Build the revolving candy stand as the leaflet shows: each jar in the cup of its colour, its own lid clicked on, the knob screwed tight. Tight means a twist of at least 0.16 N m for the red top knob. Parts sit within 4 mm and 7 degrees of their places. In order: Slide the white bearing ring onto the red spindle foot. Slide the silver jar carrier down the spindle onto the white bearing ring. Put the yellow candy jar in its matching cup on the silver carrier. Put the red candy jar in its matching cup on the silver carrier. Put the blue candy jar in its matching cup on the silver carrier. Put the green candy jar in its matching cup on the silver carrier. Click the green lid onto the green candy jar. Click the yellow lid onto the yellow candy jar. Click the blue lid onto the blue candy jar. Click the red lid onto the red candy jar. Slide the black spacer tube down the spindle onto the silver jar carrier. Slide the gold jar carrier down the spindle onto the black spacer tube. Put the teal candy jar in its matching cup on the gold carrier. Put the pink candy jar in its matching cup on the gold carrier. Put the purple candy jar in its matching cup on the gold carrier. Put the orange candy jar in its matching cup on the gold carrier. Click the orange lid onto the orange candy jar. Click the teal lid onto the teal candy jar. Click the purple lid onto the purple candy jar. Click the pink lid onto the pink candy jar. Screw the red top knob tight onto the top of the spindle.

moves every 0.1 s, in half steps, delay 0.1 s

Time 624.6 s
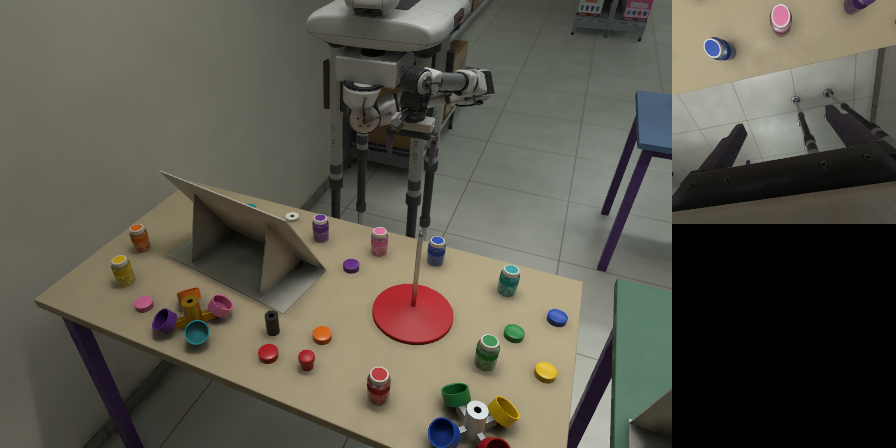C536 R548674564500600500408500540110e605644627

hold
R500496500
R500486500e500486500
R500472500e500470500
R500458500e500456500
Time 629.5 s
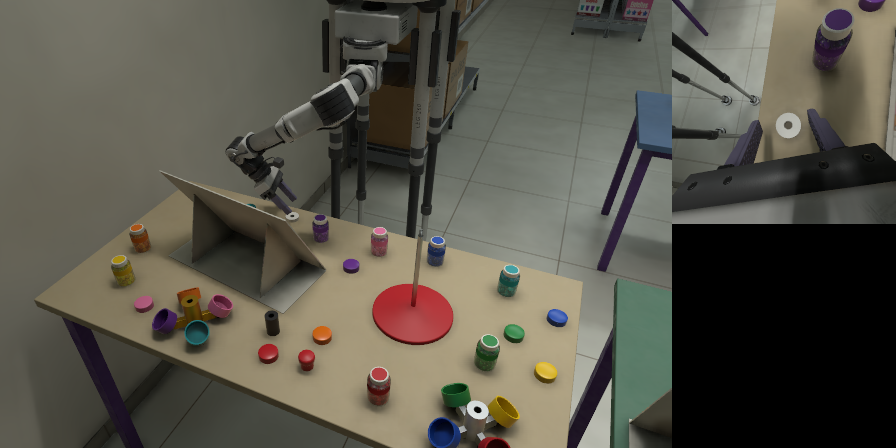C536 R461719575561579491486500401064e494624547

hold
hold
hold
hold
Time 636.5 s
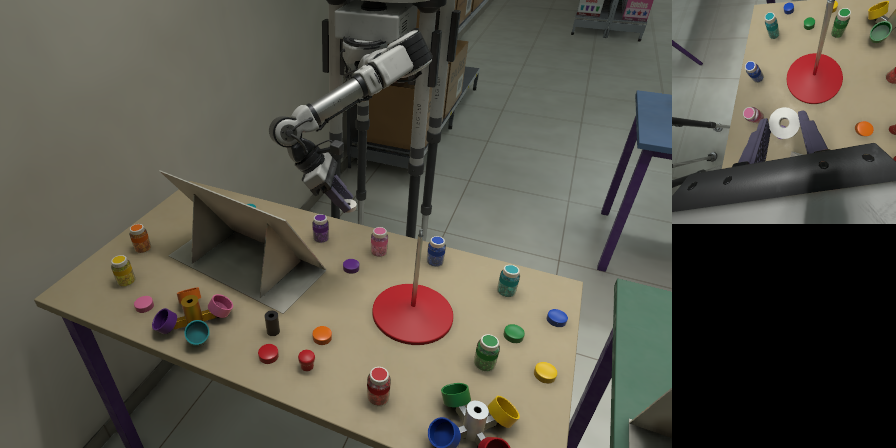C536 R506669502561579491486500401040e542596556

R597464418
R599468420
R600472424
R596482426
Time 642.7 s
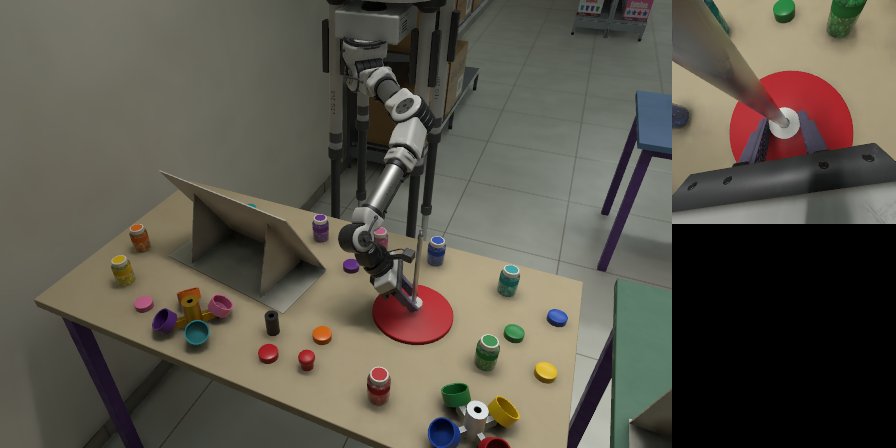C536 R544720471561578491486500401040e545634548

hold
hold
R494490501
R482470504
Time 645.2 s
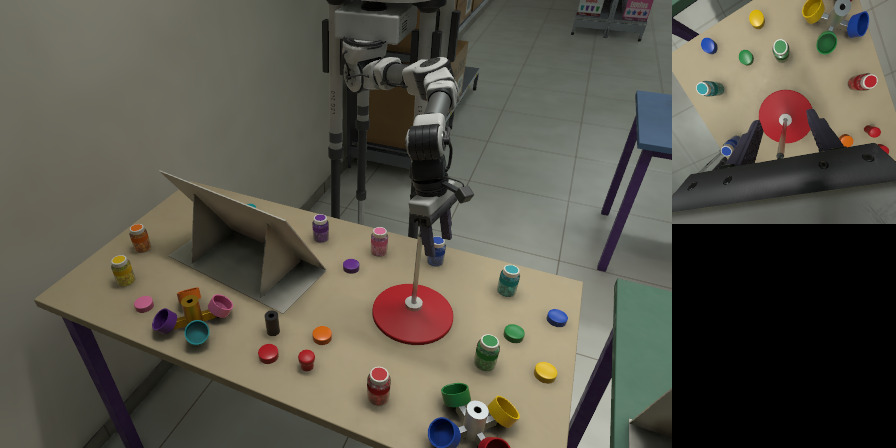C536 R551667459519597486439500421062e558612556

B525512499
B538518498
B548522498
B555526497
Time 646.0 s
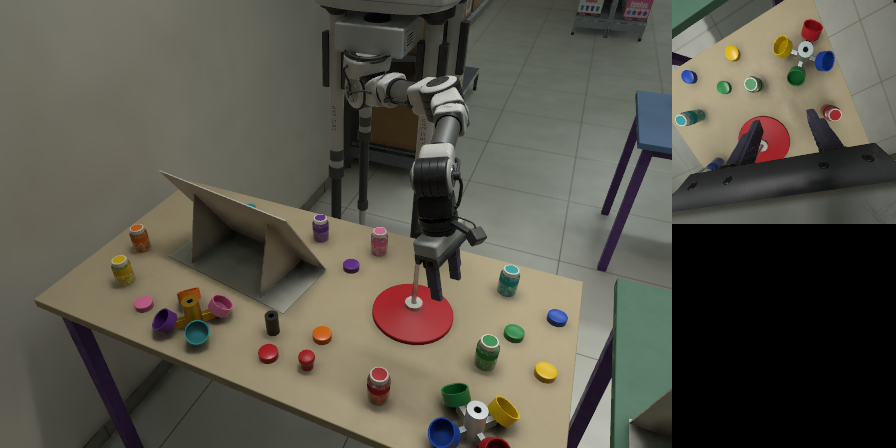C536 R549667424518597485438500422062e558612521

B537518498
B525512499
B512505500
R500496504500500500500
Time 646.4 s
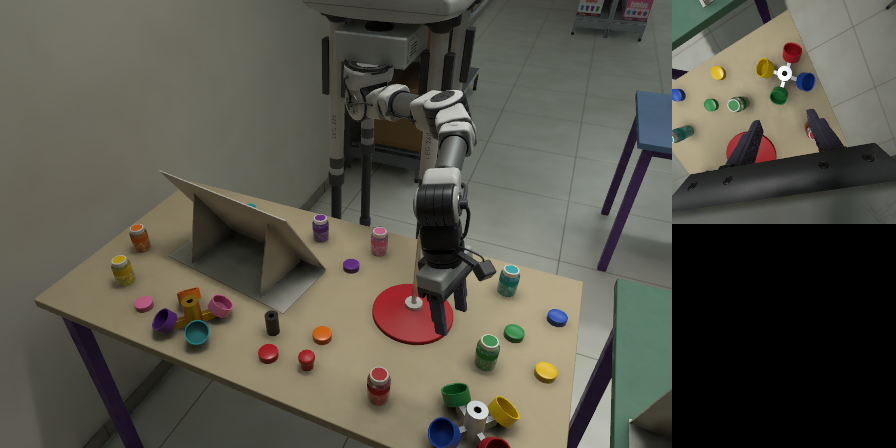C536 R548667406518597486437500422062e557612503

hold
hold
R500502498
hold
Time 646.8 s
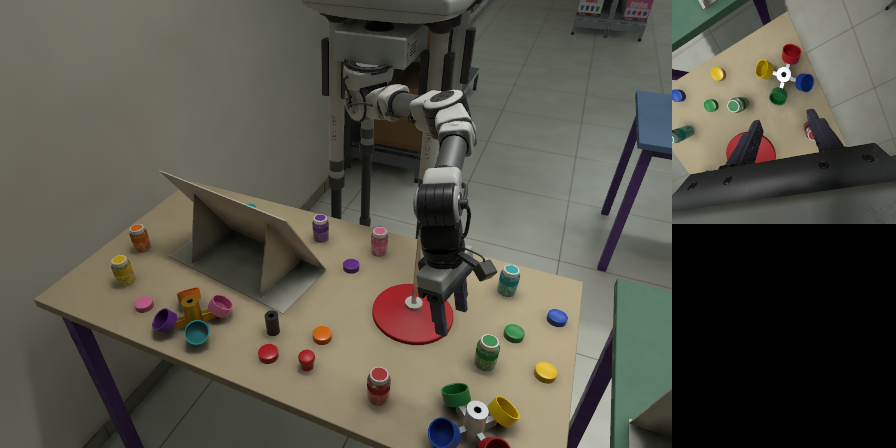C536 R548667406518597486437500422062e557612503

hold
hold
hold
R509520491496506498500
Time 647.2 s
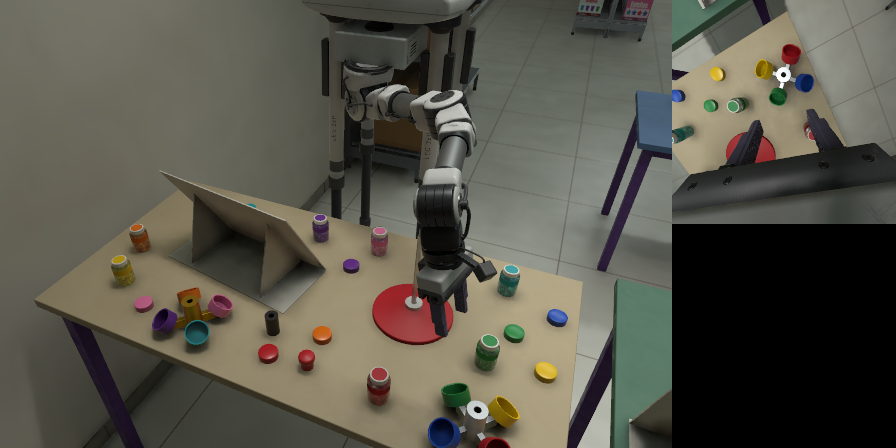C536 R548667406518597486437500422062e557612502

R518540482489514495500
R529568470483526492500
R536584460476534487500
R539594457474540483500
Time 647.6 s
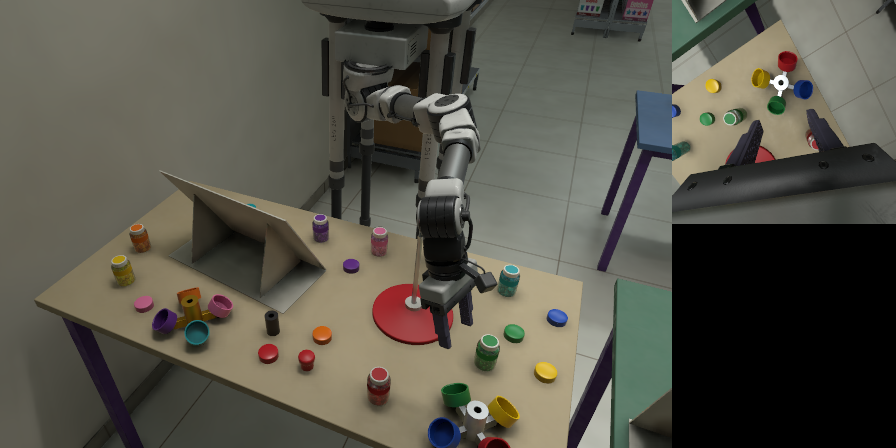C536 R552676401520595475428497431062e562617504

R540594459472540481500
R540596463471538479500
R539592469473536479500
R528568479480528482500
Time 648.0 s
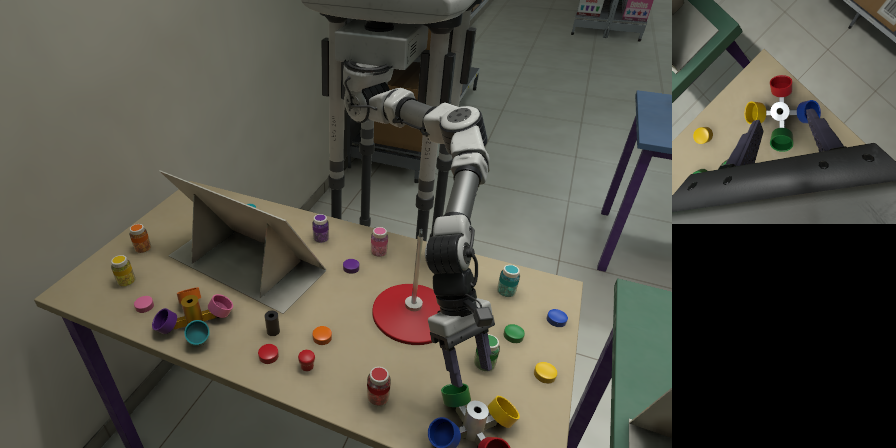C536 R559693394522587455413496450062e568624506

R515542486486518487500
R505522493493508493500
R504516496
R502510498
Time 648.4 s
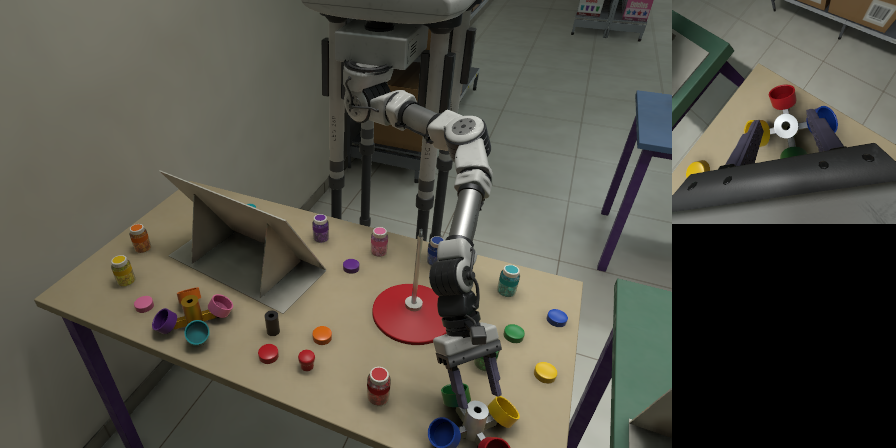C536 R563704390523579443407500463062e571630507

hold
hold
hold
hold
R500512500
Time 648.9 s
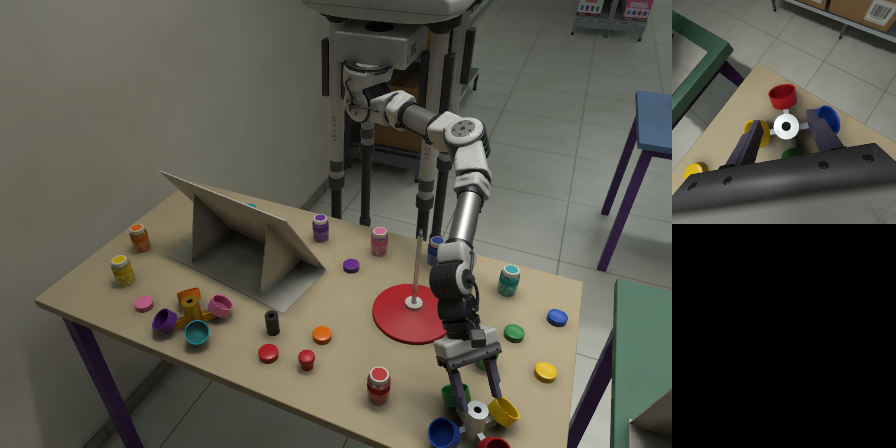C536 R563705390523579443407500463062e571631507

R500528500
R500546500
R502550500
R502542502
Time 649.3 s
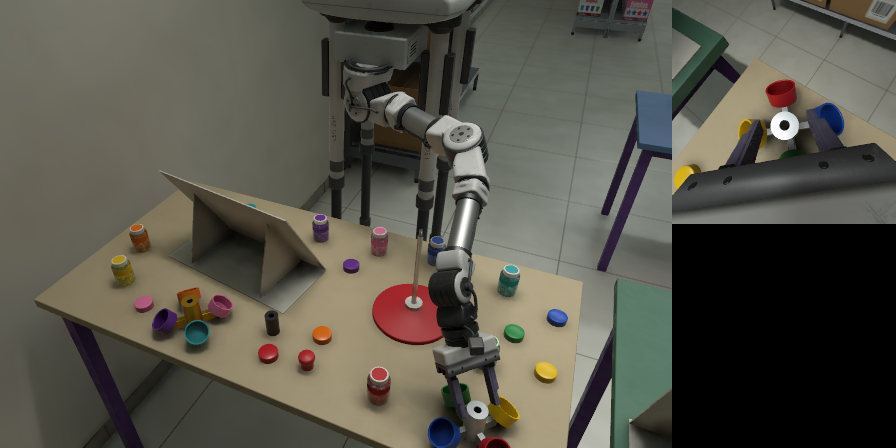C536 R563713390523579443407500463062e569635506

R500526500
R498516500
R498514500
hold
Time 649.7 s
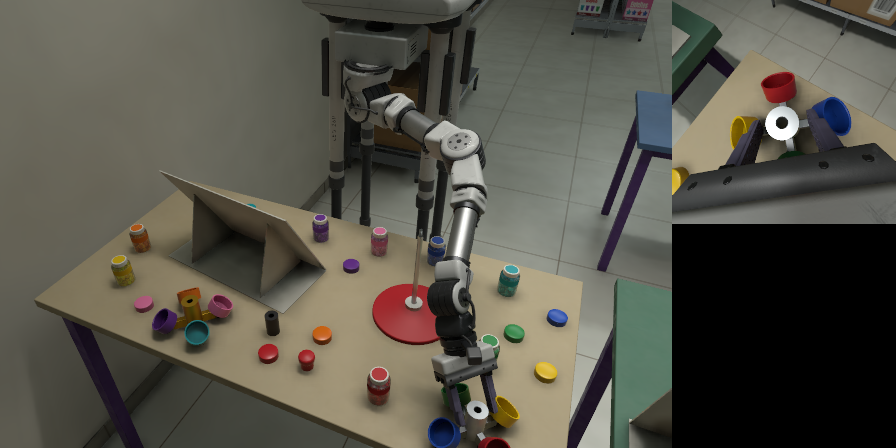C536 R563717390523579443407500463062e569638506

hold
hold
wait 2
R500500500498500500460
R500500500498500500460
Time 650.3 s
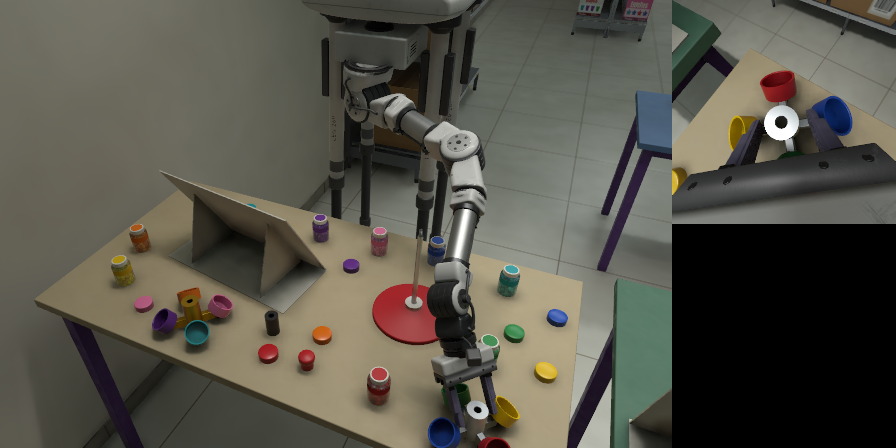C536 R563717390523579443407500463062e569638506

R502500500500500500460
R500500500
R500500500500500500460
R500500500500500500490
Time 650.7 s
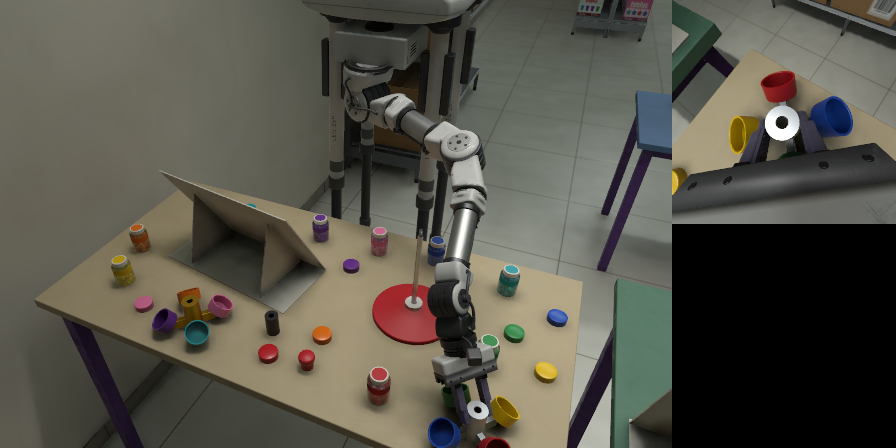C536 R563717390523579443407500463038e569638506

R498488500500500500490
R498468502500500500490
R494450503499494506500
R487446510496484515500
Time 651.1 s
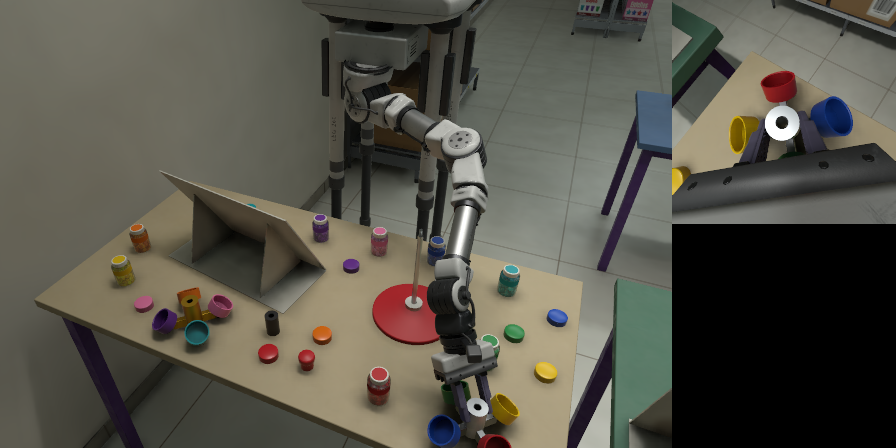C536 R563714390523579443407500463039e569636506

R472446515493470529500
R459444525493456541500
R449440528494448551500
R447442528494444553500
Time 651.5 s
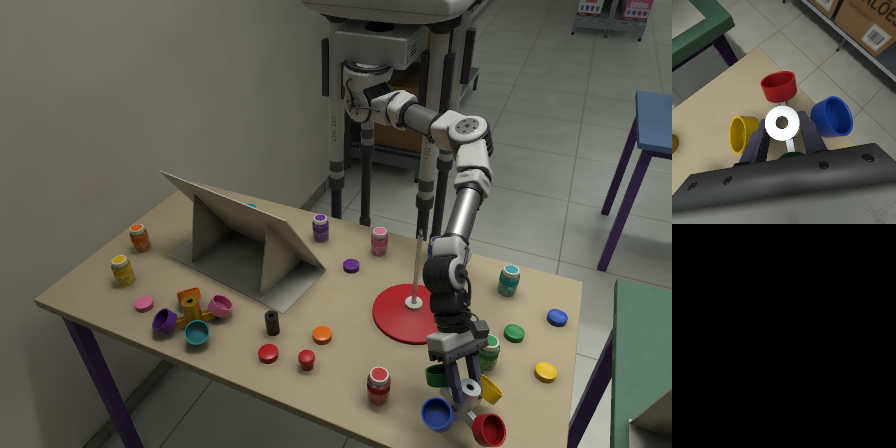C536 R557703394518581445421478443039e573630509

R449444528494442553500
R449446530496440553500
R451446532498440553500
R455446529500440552500
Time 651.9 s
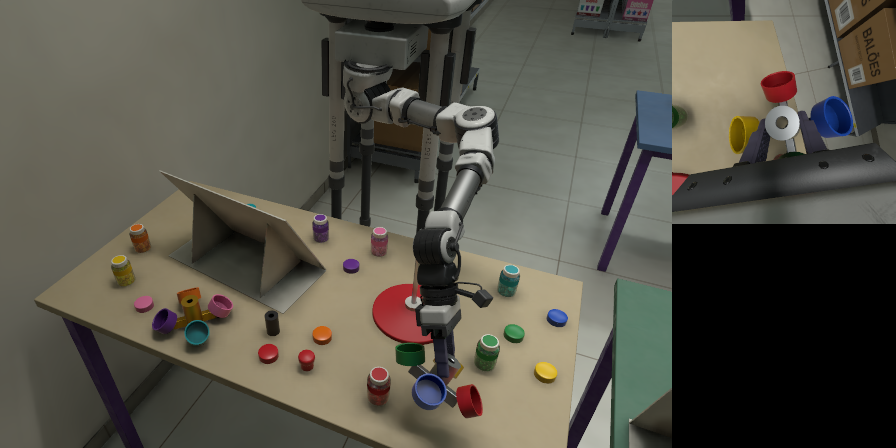C536 R546692401509585448463455419039e576625512

R459446527502438552500
R459448525504438550500
R459448527504438550500
R461448527506438550500
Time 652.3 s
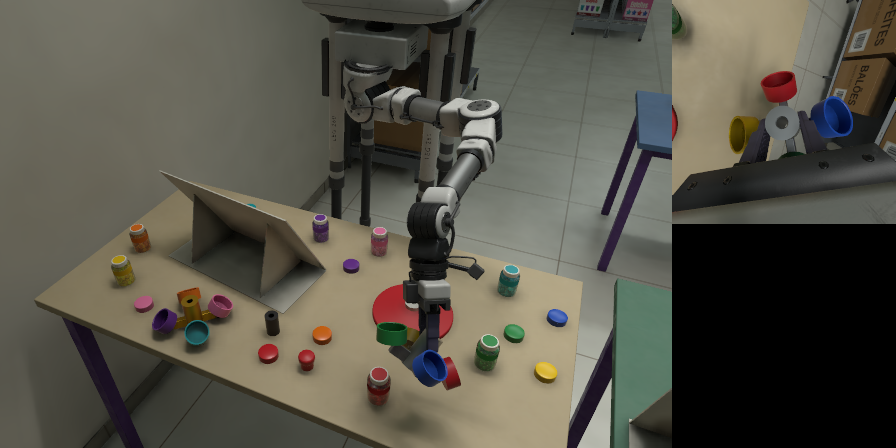C536 R537680407499588452524454414039e579622515

R465448524508438549500
R467446524510438547500
R473444525512436547500
R479442527513436547500
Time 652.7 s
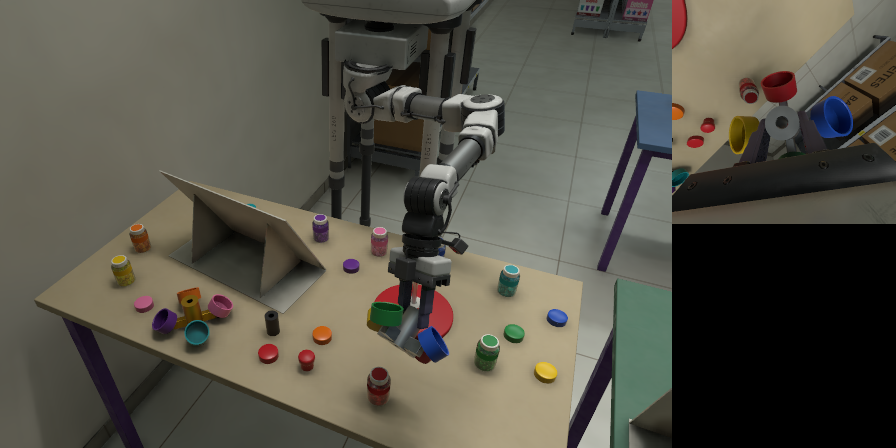C536 R530670412489589456571476434039e580619517

R487442530515438545500
R494440531517438544500
R502440534517436544500
R508444535519436544500
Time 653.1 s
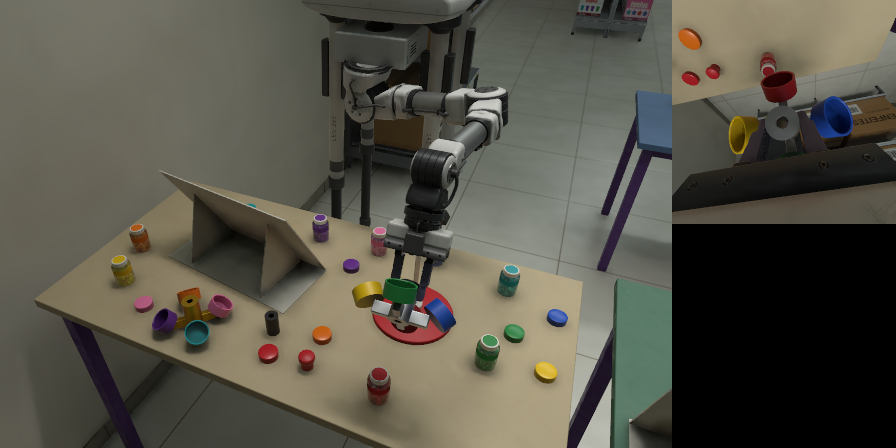C536 R529659417481590460594505465039e582616520

R515452541521438542500
R519458544523438542500
R520462550525438539500
R520466554527438539500
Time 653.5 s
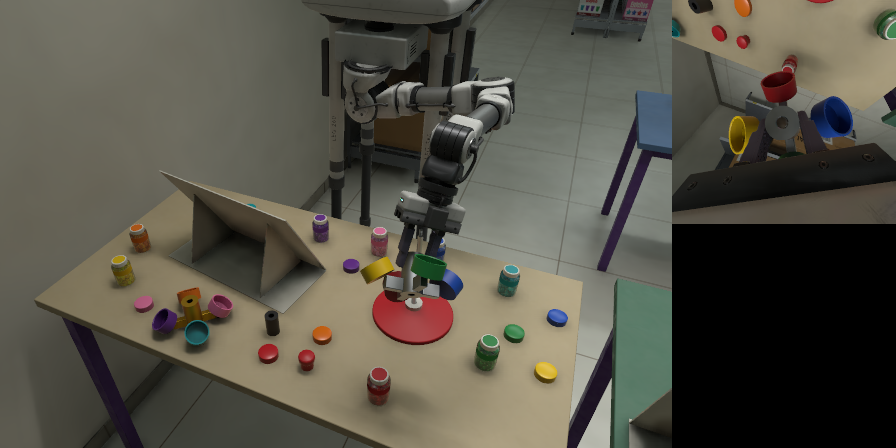C536 R532650426471589464593535512039e587613527

R517468556529438539500
R517474558531438539500
R513476563533438538500
R512478565534440536500
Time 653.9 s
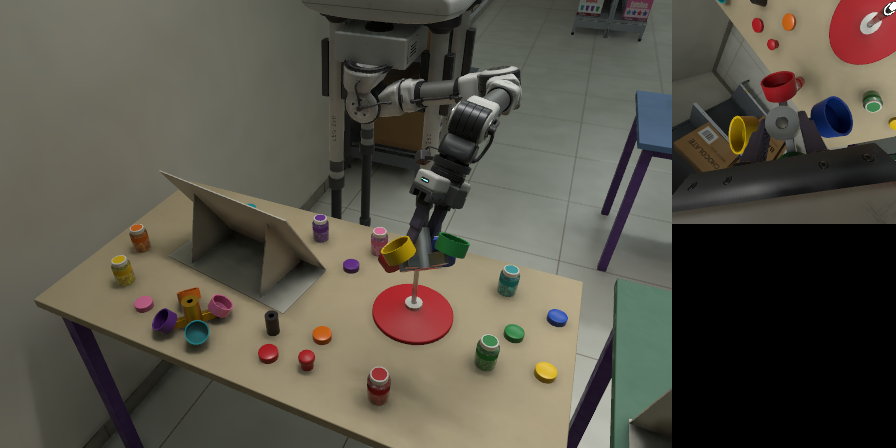C536 R535645438463587468566549557039e593610536

R512480569534440536500
R512482571536440536500e526494563
R513486575538440536500e524494570
R513492577540442534500
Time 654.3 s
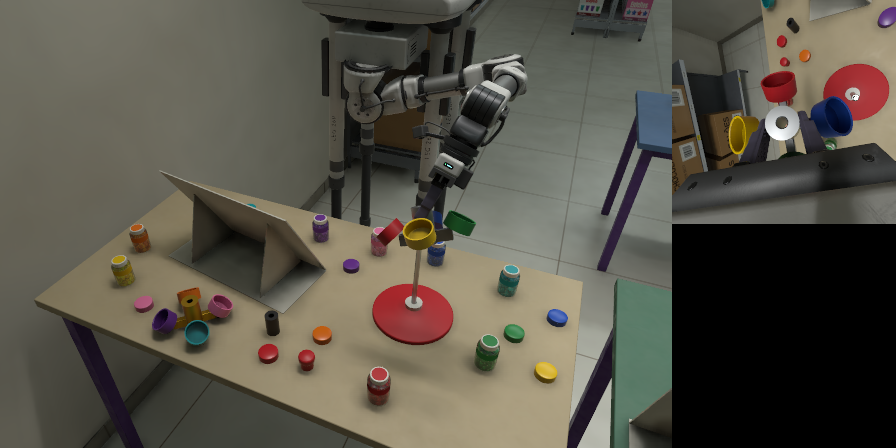C536 R538641454453584472516539591039e600607552

R513504579542442531500
R515516579542444531500
R513526563537452528500
R510528537531464521500
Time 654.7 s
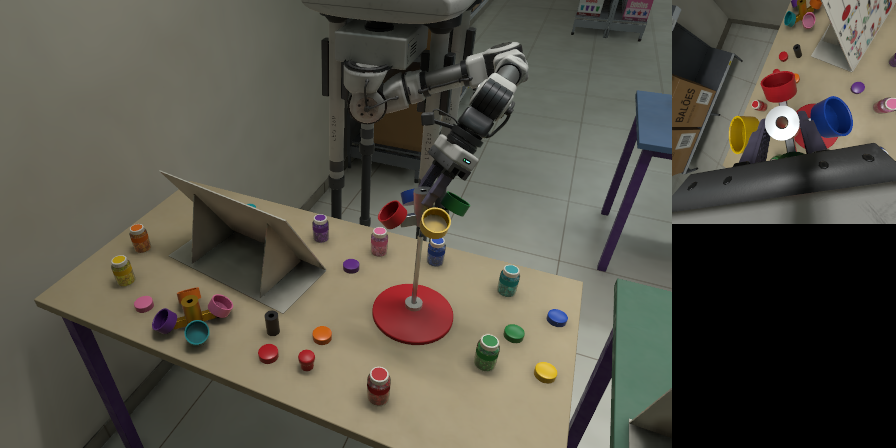C536 R541643469445580476473510596038e603605568

R504522514520478514500
R501516506
R500510504
hold
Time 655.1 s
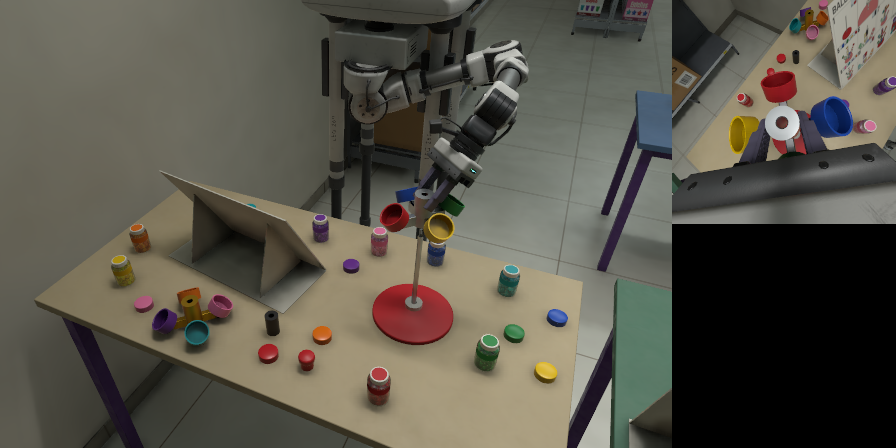C536 R541647471443579478464500593038e603606569

hold
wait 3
R500500502
R500506502
R502510502
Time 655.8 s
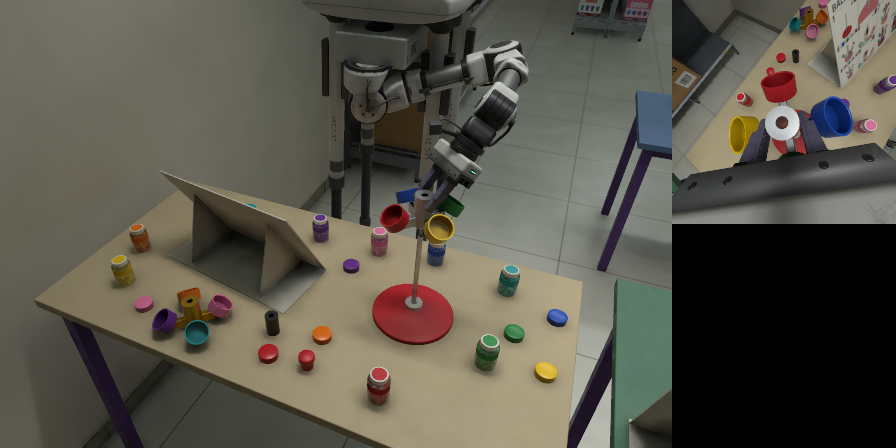C536 R542648471443579478464500593038e603606570

R502510500
R502510500
R500510500
R500508500
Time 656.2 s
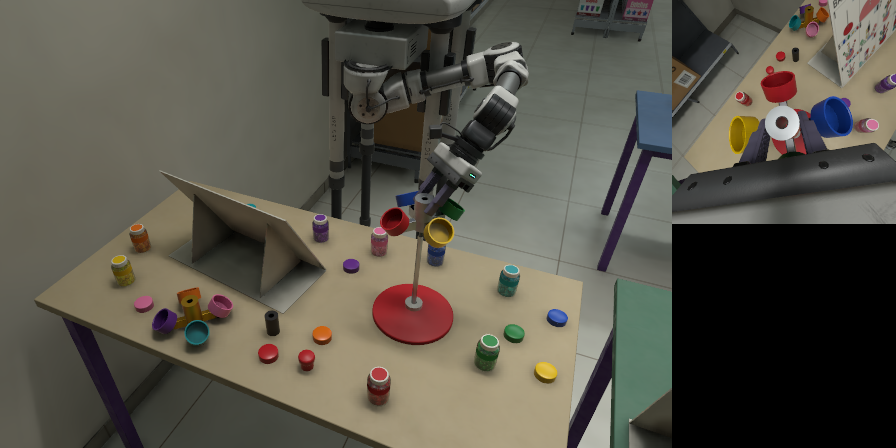C536 R542650471443579478464500593038e604607570

R500506500
R500508500
R500508500
R500508500
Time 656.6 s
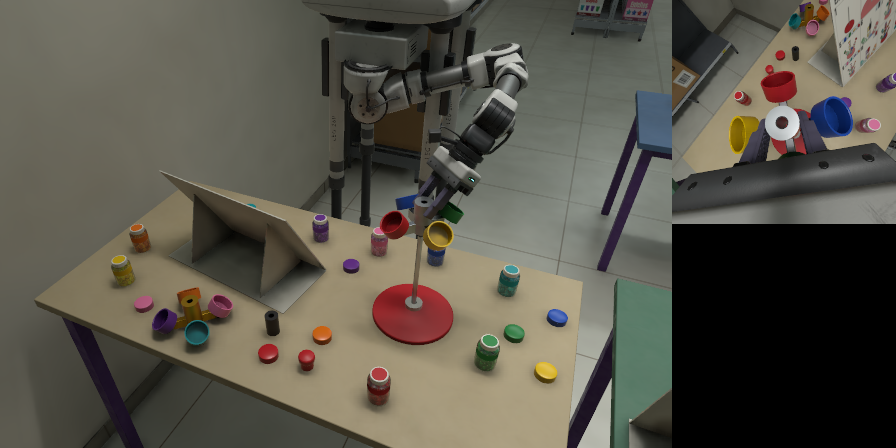C536 R542652471443579478464500593038e604608569

R500508500
R500508502
R500508502
R500508502
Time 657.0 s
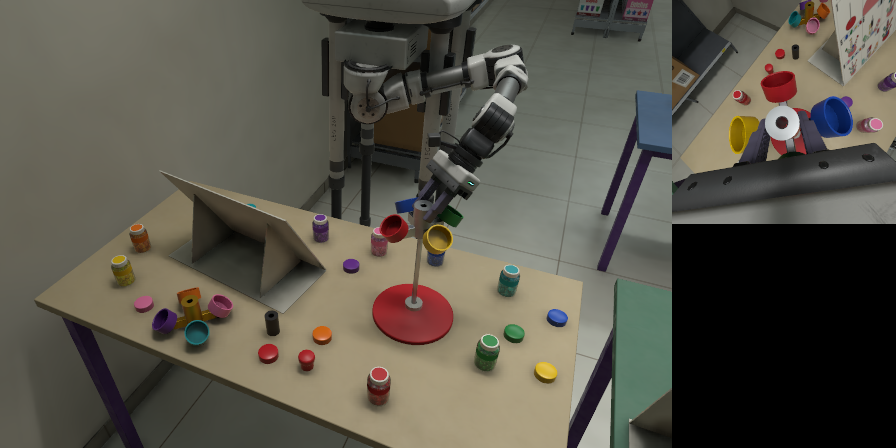C536 R542654471443579478464500593038e604609569

R500508500
R500508500
hold
hold
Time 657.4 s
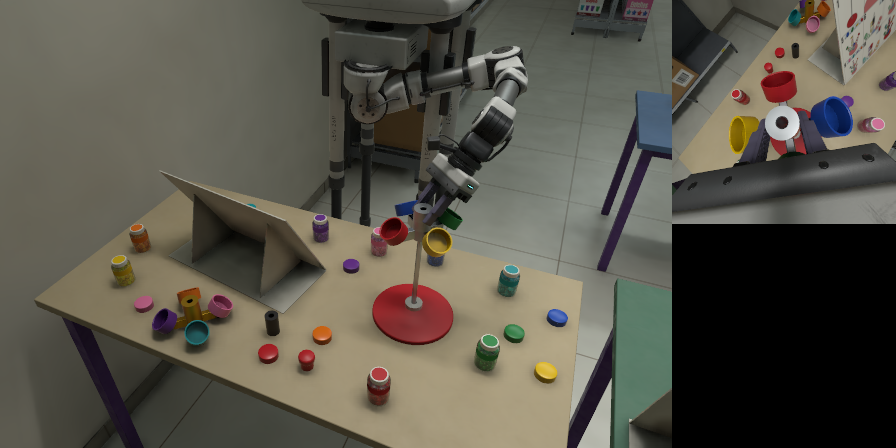C536 R542657471443579478464500593039e604610569

hold
R498510500
R498522500
R500534500
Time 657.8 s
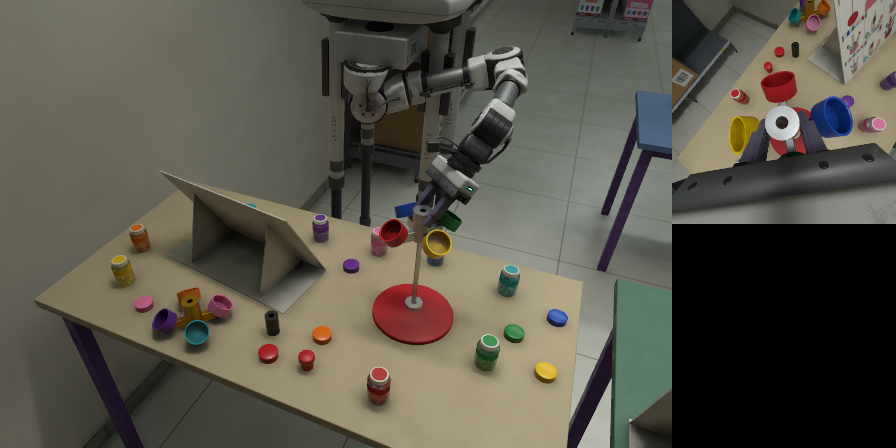C536 R541659471443579478464500593039e605610569

R500540500
R500548500
R500552500
R500556500
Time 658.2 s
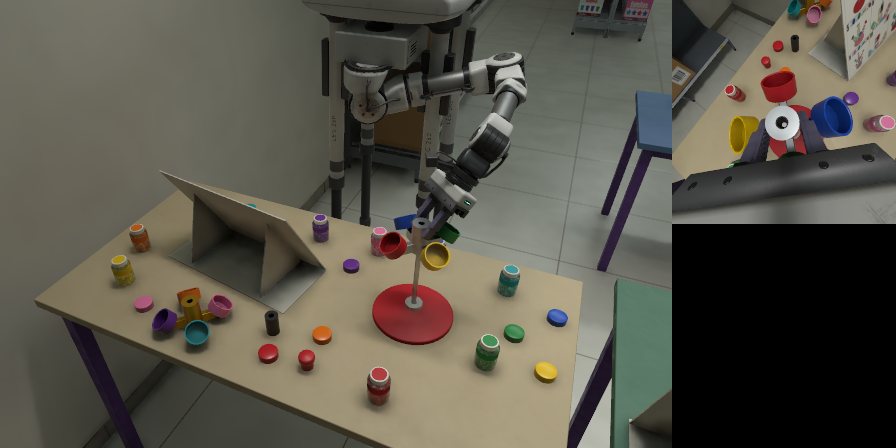C536 R542668471443579478464500593039e606614569

R502558500e505534491
R502558502
R502558502
R500556502
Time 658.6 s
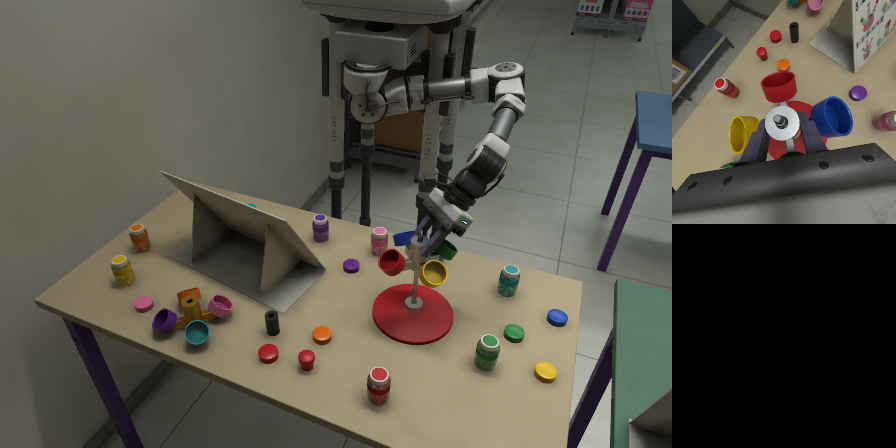C536 R542679471443579478464500593039e606619568

R500556500
R500556500
R502558498
R500558498
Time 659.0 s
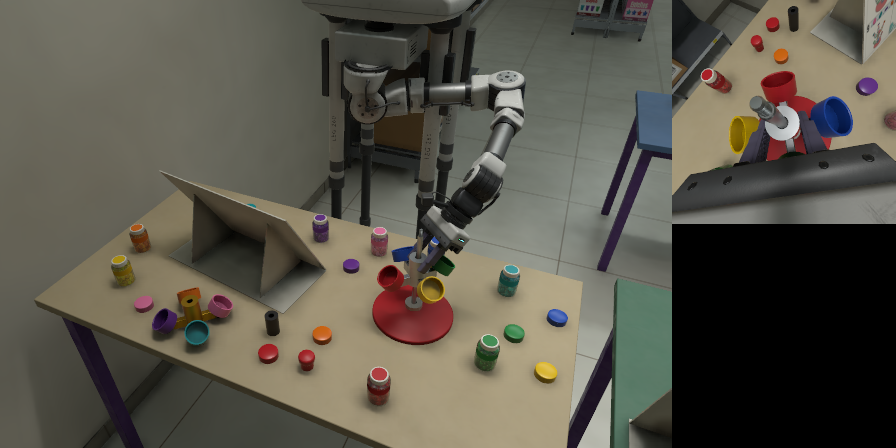C536 R542691471443579478464500593039e607625566

R500556498
R500548498
R500538500
R500526500500500500500e499520494
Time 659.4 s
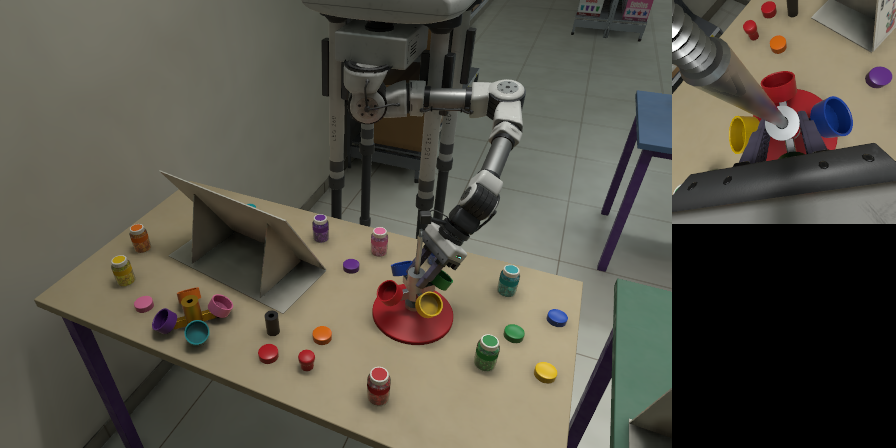C536 R542703471443579478464500593039e607631564

R500520500e500518496
R500512500
R500508500
hold
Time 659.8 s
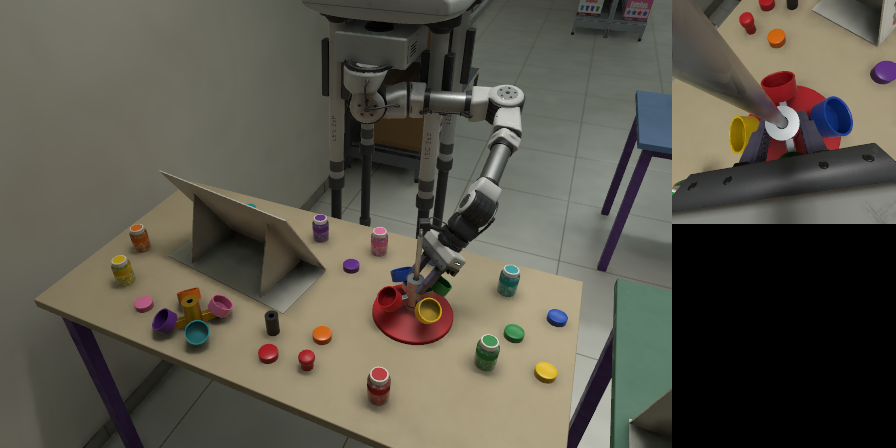C536 R542706471443579478464500593039e607634564

hold
hold
R500500500500500500515
hold
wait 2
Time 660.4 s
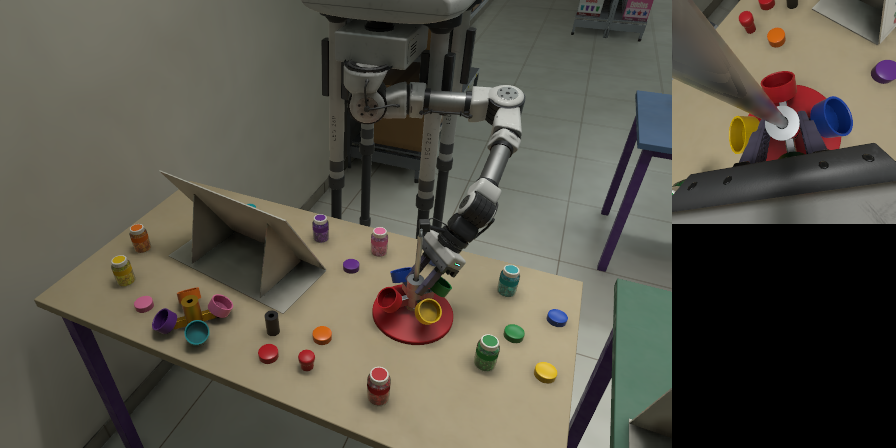C536 R542707471443579478464500593048e607634564

hold
hold
R502498500
R511482505
R523464509
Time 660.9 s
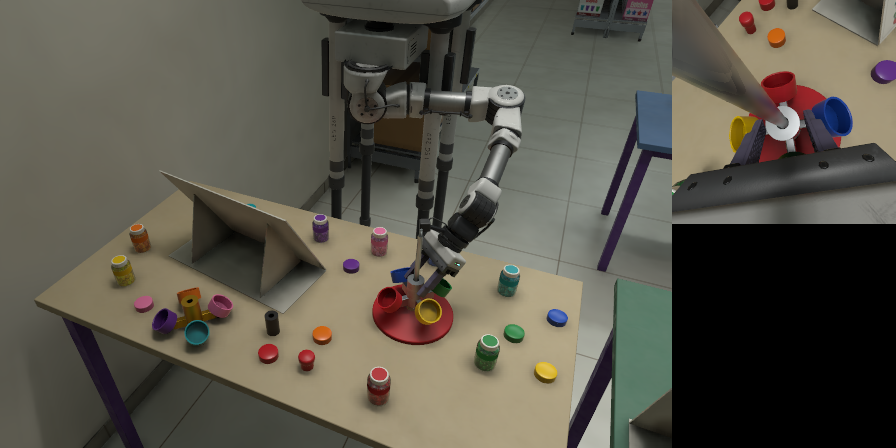C536 R542706471443579478464500593054e607634564

R532448514
R534438514500500500516
R530426513500502500500
R517418506500504498500
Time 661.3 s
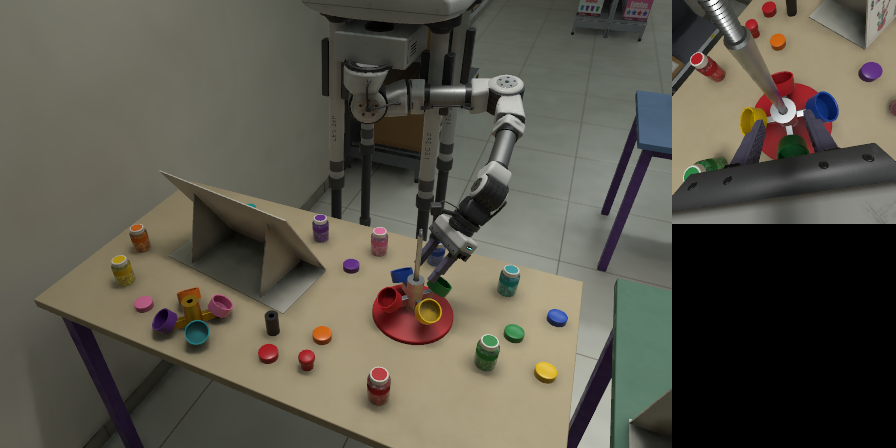C536 R548695473443579478464500593054e608629569

R479414492500506496500e493454489
R437418479501506494500e487448459
R400430467501508494500
R383446461499508494500
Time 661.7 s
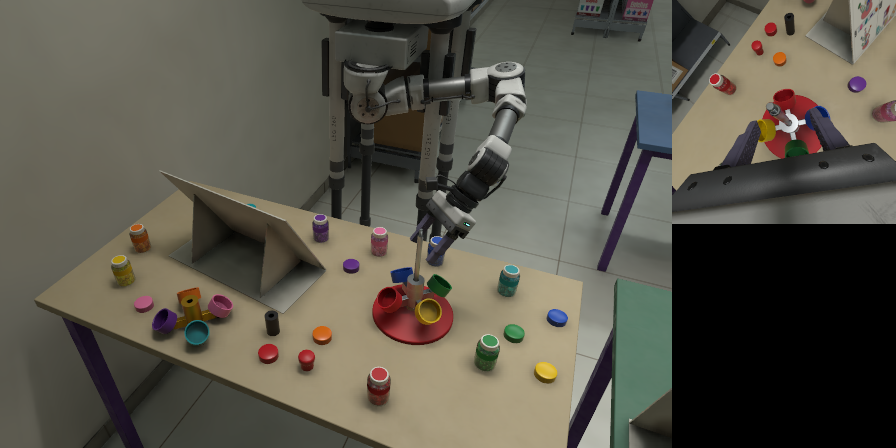C536 R539677470445581481468501595070e605616564

R374460458499508494500
R373468460499508492500
R369476461499510492500
R367482461499510494500
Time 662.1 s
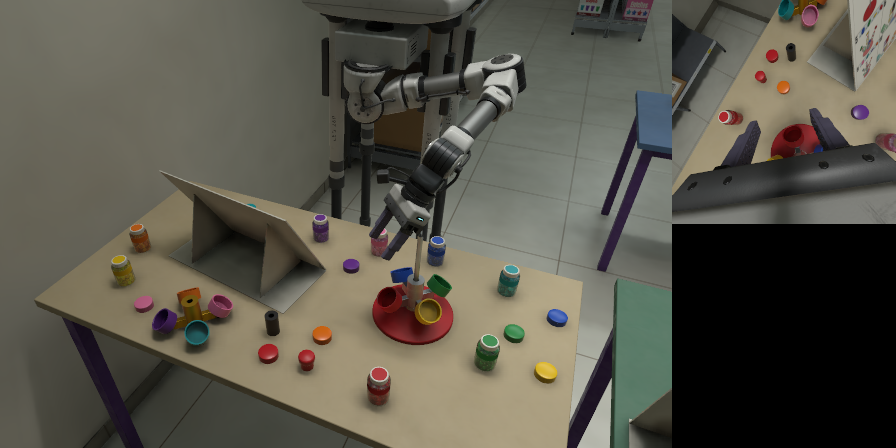C536 R513670463449584484475503597070e596606544

R365488463501508494500e427472396
R363492468501508492500e418476399
R362500474499510492500
R361508478499510492500
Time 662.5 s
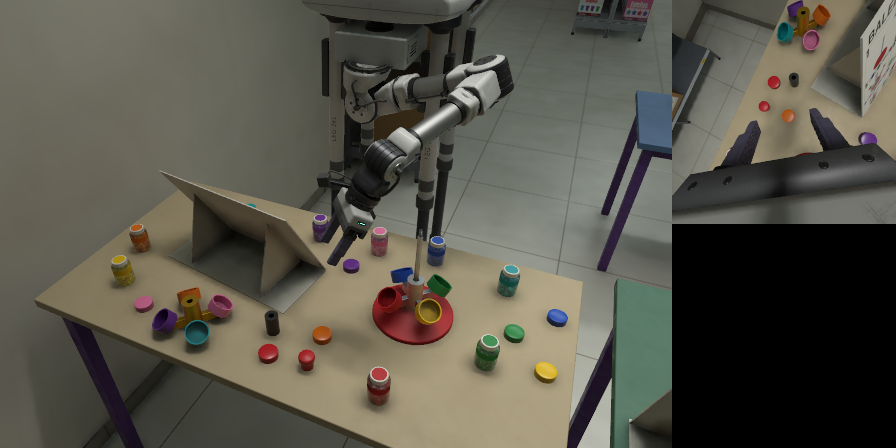C536 R488668457452587487480504598070e584602528

R361518482499510494500
R361524486499510494500
R364530494501510494500
R367530501501510492500
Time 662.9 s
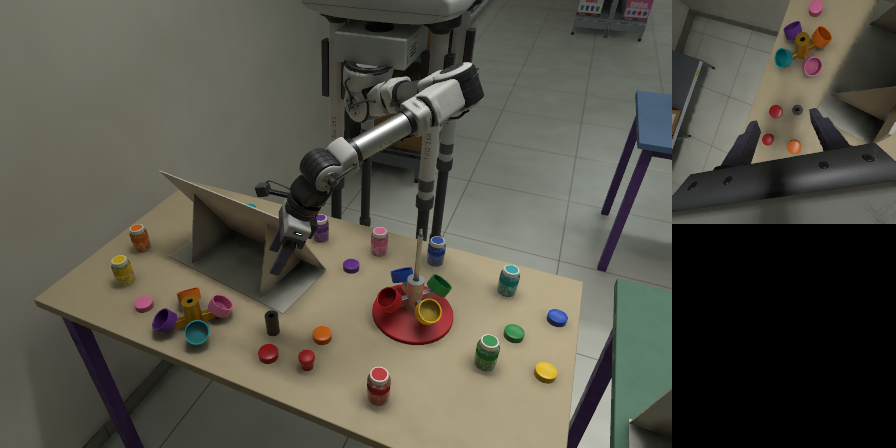C536 R460672454455589491488504599070e562600510

R368530511499510492500
R368530521499510492500e388520455
R369530529501512494500e387524463
R369530535501512494500e382524471
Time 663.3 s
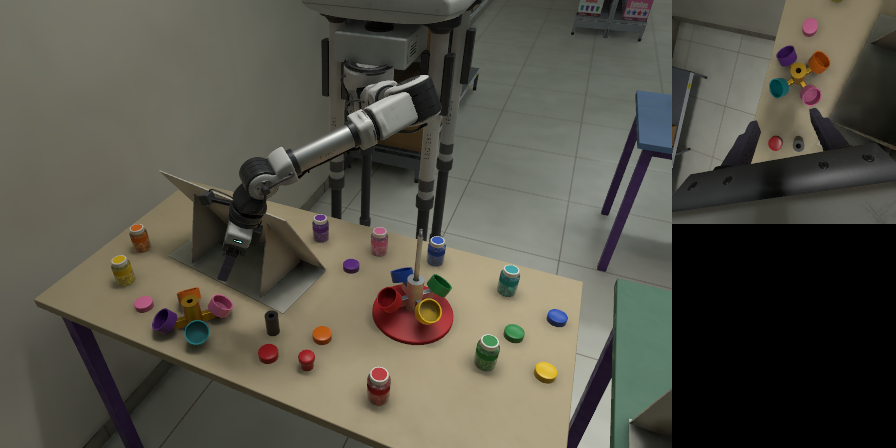C536 R429679458460592496497503600070e532604497

R370524539501510494500
R373520547501510494500
R376512557499510494500
R379510566500510496500
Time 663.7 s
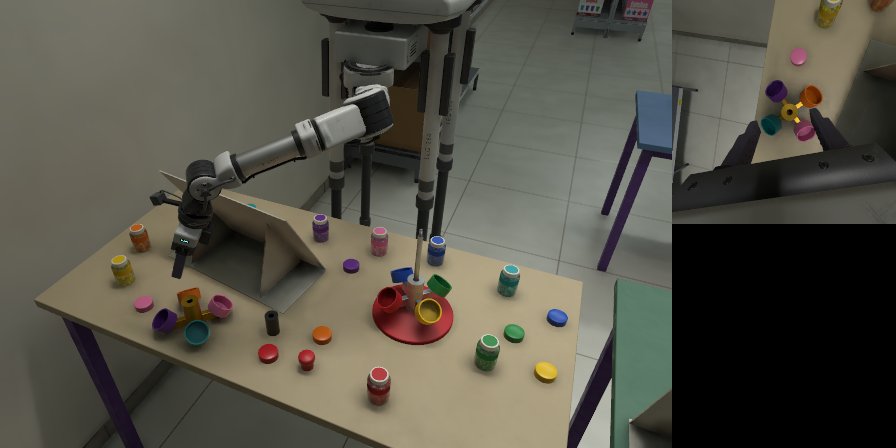C536 R403683468464593499505502600070e508608496

R377508571502508496500
R377510571502508496500
R380512574502508496500
R382516578502508496500
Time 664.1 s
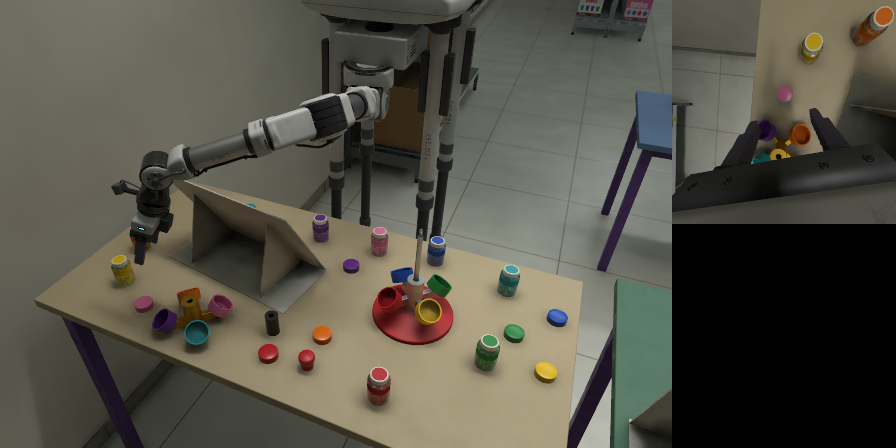C536 R379685483467594503511501599070e484612501

R386524580502508496500
R390536577
R405558567
R426572553
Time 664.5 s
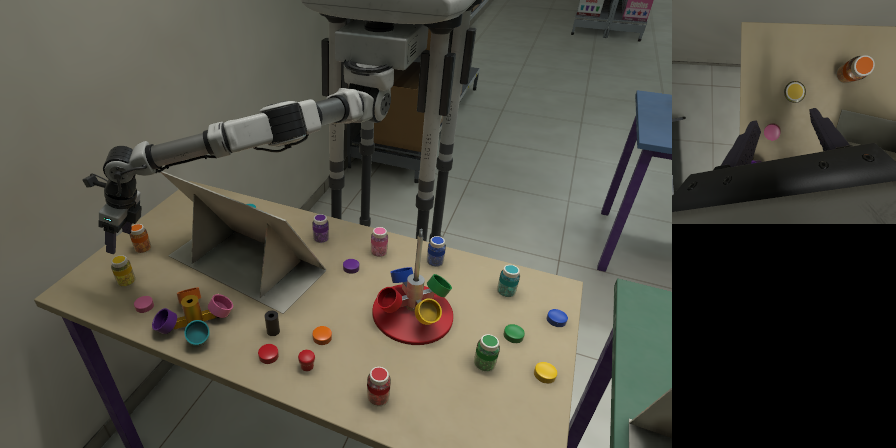C536 R357693499470595505515500599070e462621512

R457566531
R483550512
R498532500
R498520500
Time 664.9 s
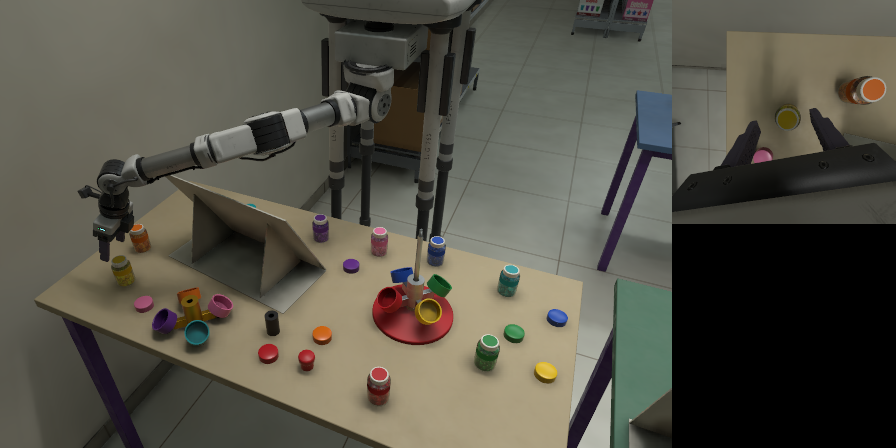C536 R351703503470595504514500599070e456627516

hold
hold
hold
hold
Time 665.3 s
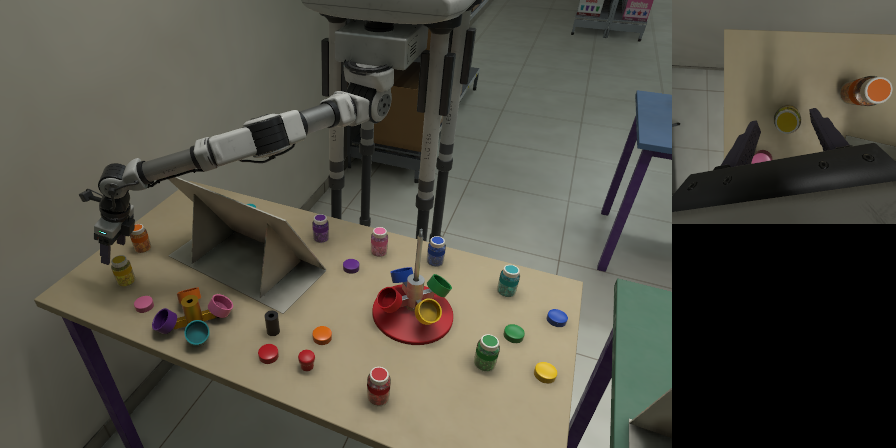C536 R351705503469595504514500599070e456629516

hold
R502520500
R504540500
R506560501
R506564501
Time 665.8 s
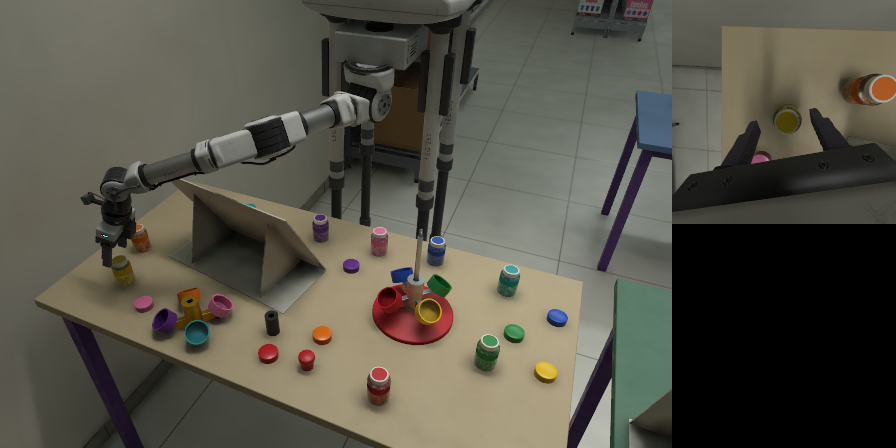C536 R352710503469595504514500599070e456633516

R502556502
R498540500
R498522500
R500514500
